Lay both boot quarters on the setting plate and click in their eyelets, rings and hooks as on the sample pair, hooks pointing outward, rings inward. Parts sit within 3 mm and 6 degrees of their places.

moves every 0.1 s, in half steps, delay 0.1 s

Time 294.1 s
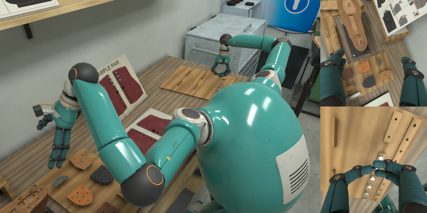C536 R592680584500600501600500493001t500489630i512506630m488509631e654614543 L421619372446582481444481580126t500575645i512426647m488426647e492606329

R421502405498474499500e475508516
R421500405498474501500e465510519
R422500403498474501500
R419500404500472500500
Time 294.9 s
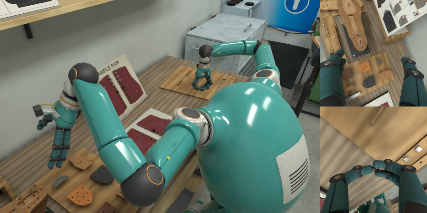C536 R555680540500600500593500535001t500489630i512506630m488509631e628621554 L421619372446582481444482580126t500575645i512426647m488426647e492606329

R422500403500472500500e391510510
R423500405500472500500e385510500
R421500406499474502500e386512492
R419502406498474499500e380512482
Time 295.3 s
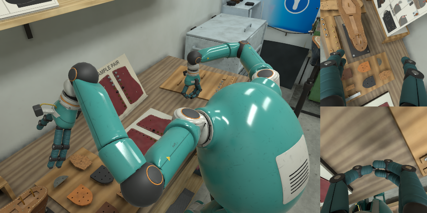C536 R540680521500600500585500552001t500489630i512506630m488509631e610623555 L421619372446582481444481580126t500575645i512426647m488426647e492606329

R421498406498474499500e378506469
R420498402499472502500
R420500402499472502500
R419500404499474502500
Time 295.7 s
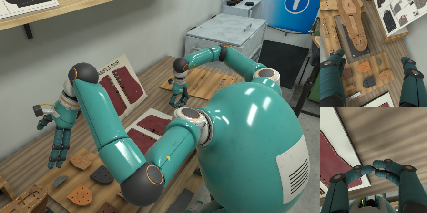C536 R522680501500600500573500568001t500489630i512506630m488509631e583625549 L421619372446582481444482580126t500575645i512426647m488426647e492606329

R419500404499474502500
R421500405500472500500
R421498405500472500500
R422498403499474502500
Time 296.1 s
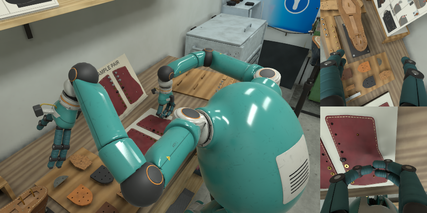C536 R502680477501600500555500583001t500489630i512506630m488509631e555625529 L421619372446582481444482580126t500575645i512426647m488426647e492606329

R425498408499474502500
R434500419499476502500
R445504432499482502500
R461516455499488502500
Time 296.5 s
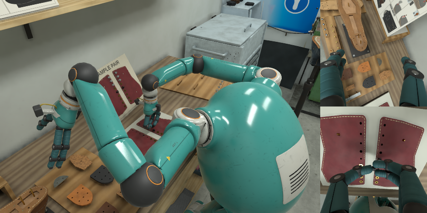C536 R489680461501600500542500591001t500489630i512506630m488509631e544624514 L421619372446582481444482580126t500575645i512426647m488426647e492606329

R476528474499492502500
R491528489
R499522496
R501514498
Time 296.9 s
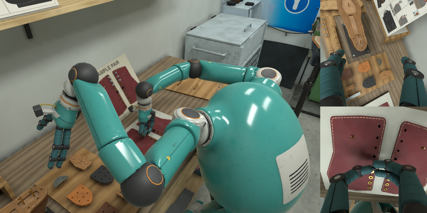C536 R485685456500600500537500593001t500489630i512506630m488509631e539627506 L421619372446582481444482581126t500575645i512426647m488426647e492606329

R500508500
hold
R500502500t500502499m500495497
hold
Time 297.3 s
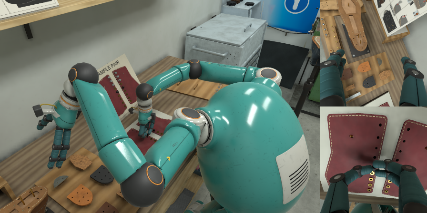C536 R485686456500600500537500593001t500489630i512506630m488509631e539628506 L421619372446582481444481581126t500575645i512426647m488426647e492606329

hold
hold
R500502500
R500504500
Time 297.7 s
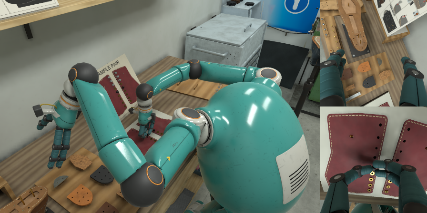C536 R485687455500600500537500593001t500489630i512506630m488509631e539628506 L421619372446582481444481580126t500575645i512426647m488426647e492606329

R500506500
R500506500
R500504500
R500504500
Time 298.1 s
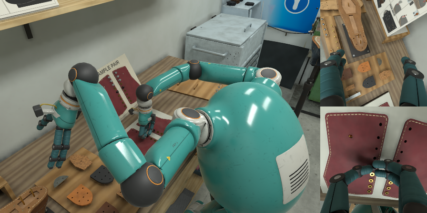C536 R485688455500600500537500593001t500489630i512506630m488509631e539628506 L421619372446582481444482580126t500575645i512426647m488426647e492606329

hold
R500502500
hold
hold
R500506500
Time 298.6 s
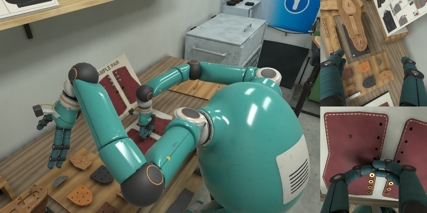C536 R485688456500600500537500593001t500489630i512506630m488509631e539629506 L421619372446582481444482580126t500575645i512426647m488426647e492606329

R500512500
R500514500
R500514500
R500514500
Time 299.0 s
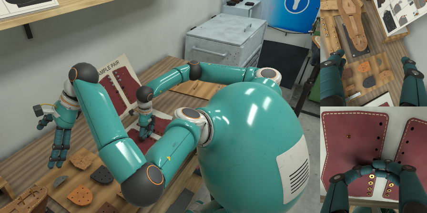C536 R485690456500600500537500593002t500489629i512506630m488509630e539629506 L421619372446582481444481580126t500575645i512426647m488426647e492606329

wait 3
R500506500
R501498498
R501494498
R501492498
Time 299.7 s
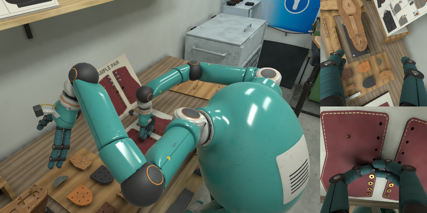C536 R485689456500600500537500593001t500489630i512506630m488509630e539629506 L421619372446582481444482581126t500575645i512426647m488426647e492606329

R500492500
hold
hold
hold
